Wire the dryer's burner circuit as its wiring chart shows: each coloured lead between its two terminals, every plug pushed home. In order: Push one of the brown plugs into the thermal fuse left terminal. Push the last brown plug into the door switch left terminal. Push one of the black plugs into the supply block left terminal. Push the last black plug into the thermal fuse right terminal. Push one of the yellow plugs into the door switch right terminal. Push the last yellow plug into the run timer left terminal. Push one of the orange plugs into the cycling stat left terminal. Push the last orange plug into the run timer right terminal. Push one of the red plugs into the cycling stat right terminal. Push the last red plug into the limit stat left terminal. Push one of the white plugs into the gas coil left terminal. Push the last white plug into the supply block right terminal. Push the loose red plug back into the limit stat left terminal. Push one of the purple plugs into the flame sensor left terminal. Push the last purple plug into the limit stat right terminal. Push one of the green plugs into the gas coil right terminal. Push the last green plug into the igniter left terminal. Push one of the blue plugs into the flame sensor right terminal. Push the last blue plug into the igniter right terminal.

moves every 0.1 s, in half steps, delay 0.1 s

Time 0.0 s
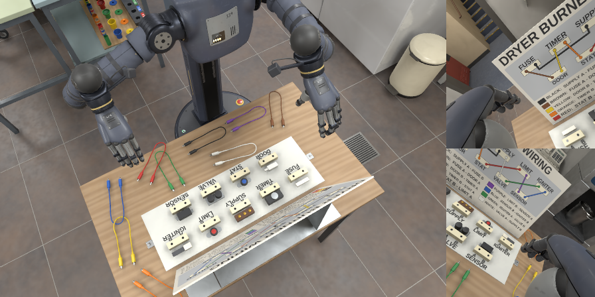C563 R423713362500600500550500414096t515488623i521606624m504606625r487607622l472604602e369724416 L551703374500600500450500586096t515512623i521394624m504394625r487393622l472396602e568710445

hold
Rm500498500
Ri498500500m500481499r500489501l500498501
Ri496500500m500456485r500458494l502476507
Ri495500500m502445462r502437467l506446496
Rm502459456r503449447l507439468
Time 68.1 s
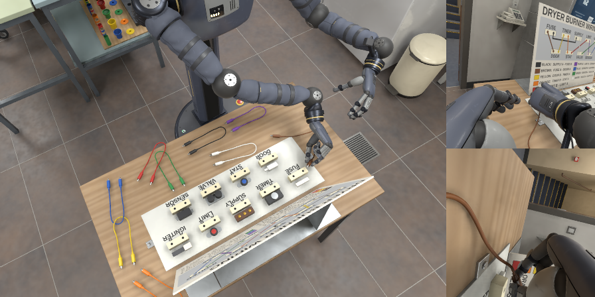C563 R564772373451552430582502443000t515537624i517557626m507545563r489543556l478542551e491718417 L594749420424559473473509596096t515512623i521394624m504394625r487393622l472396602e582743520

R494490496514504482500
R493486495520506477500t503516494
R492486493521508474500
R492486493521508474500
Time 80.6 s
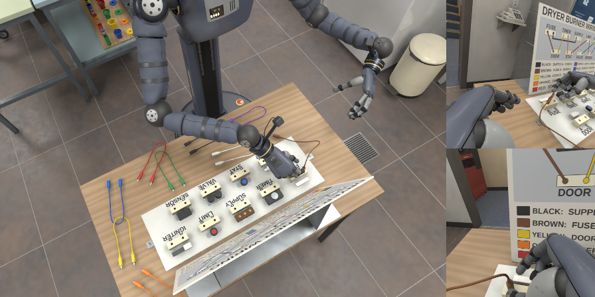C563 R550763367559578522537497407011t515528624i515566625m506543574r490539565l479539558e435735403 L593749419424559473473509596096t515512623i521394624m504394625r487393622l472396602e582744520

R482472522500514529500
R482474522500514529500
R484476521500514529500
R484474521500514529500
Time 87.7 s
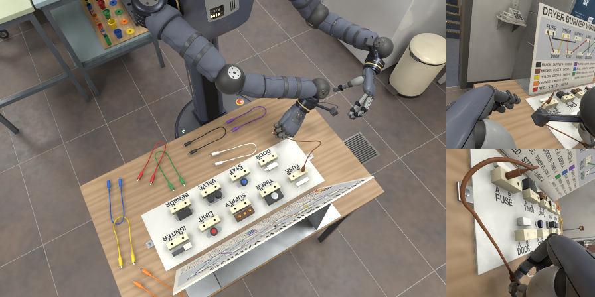C563 R538775403456588516464499407000t516538624i516558627m506545564r490543556l478541551e493708412 L594749420424559473473509596096t515512623i521394624m504394625r487393622l472396602e582744520

R489484487490500474500
R489480485488500470500
R488480484488500470500t501511496i502489496
R488480484488498470500t501513496i502487496e454478455
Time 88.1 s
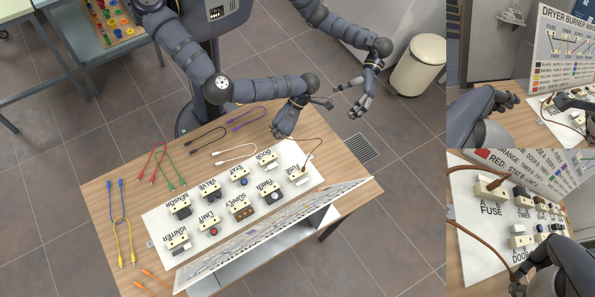C563 R537771400476597507464498407000t516538624i516558626m506545564r490543556l478541551e483706402 L593749420424559473473509596096t515512623i521394624m504394625r487393622l472396602e582744520

R488480484488498470500t501511496i502489497m500500499e460468457
R488482484488500470500
R489484485489500472500t501510497
R489482485489500472500
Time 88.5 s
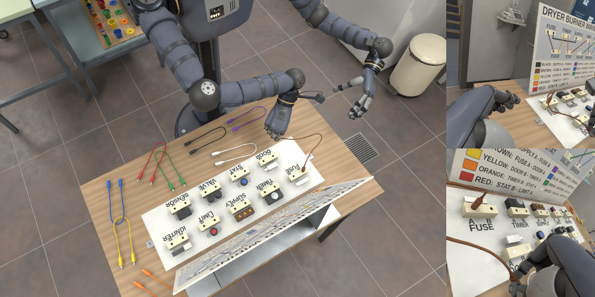C563 R535768397495600499464497407000t516538624i516558627m506545563r490543556l478541551e474701394 L593749420424559473473509596096t515512623i521394624m504394625r487393622l472396602e582744520

R489484485488500470500m500500501
R489490485488500470500i501490497
R489496485488498470500
R489500485488498470500
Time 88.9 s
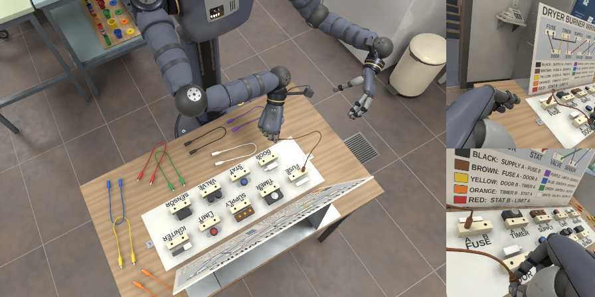C563 R534765393517598490464497407000t515537625i516558627m506545564r490543556l478541551e464701389 L593749420424559473473509596096t515512623i521394624m504394625r487393622l472396602e582744520

R489502485488500470500
R489504485488500470500
R489504487488498470500
R489504487486498471500
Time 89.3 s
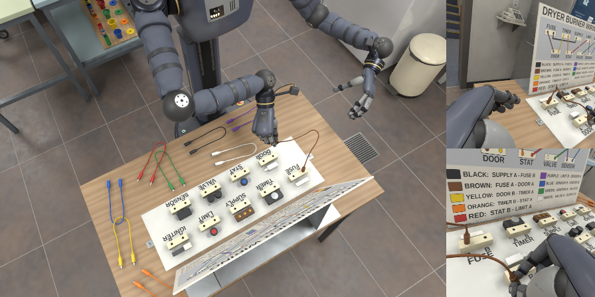C563 R533766390538591482464496407000t515538625i516558627m506545564r490543556l478541551e455704387 L594749420424559473473509596096t515512623i521394624m504394625r487393622l472396602e582744520

R489504487486500471500e456526501
R489504485488500470500e449538504
R489504485487500468500e444544509
R489506485487500468500t502513496i502488496e446546512
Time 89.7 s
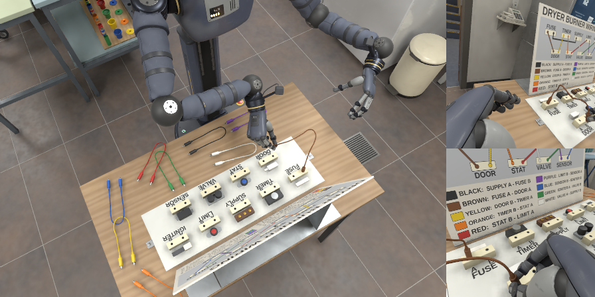C563 R531766386557578474463495407000t515538625i516558627m506545564r490543556l478541551e445711388 L593749420424559473473509596096t515512623i521394624m504394625r487393622l472396602e582744520

R489506485488498470500t502514495i502486495m500500499e448542516
R490508489490498474500t502516494i503485495e451542519
R491508491489500477500t501514495i502487496r500500499e459540522
R496510491491500482500t501512496i502488496e472534520
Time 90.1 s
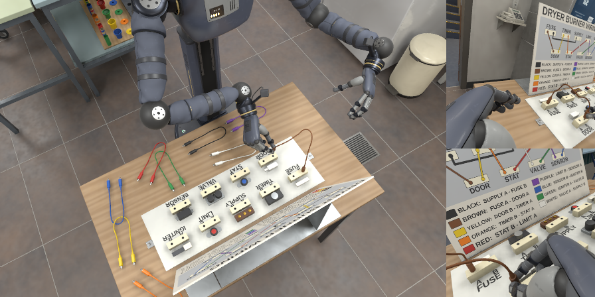C563 R530767383571563468463495407000t515538624i516558627m506545563r490543556l478541551e435720391 L593749420424559473473509596096t515512623i521394624m504394625r487393622l472396602e582744520

R497512495494500487500t501511496i501488496
R500510496497500493500t502510497i502489497e486520513
R501508497497500495500
hold
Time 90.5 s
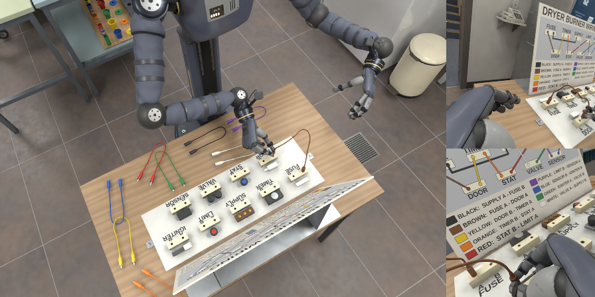C563 R530769382575557467463494407000t515538624i516558627m506545563r490543556l478541551e432724394 L594749419424559473473509596096t515512623i521394624m504394625r487393622l472396602e582743520

hold
hold
R499504503495500494500e489522514
R500508504492500488500e484536527
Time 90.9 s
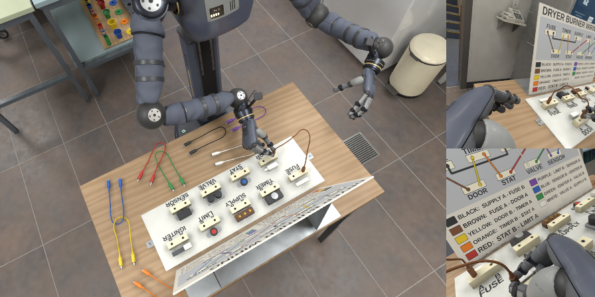C563 R530769382576555466463494407000t515538624i516558627m506545563r490543556l478541551e431726395 L594749419424559473473509596096t515512623i521394624m504394625r487393622l472396602e582744520

R498512505494500492500t501511496m500500501r500500501e485532525
R499508503t501510497
R500506500
Re496506506
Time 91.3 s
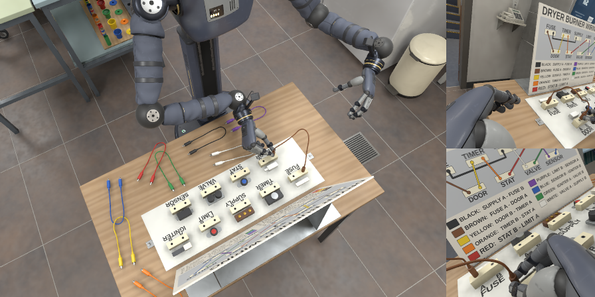C563 R530771383578551464463492408000t516538624i516558627m506545564r490543557l478541551e430730399 L593749420424559473473509596096t515512623i521394624m504394625r487393622l472396602e582744520

hold
hold
Rt501512496i501488496
Rt501510497i501489497
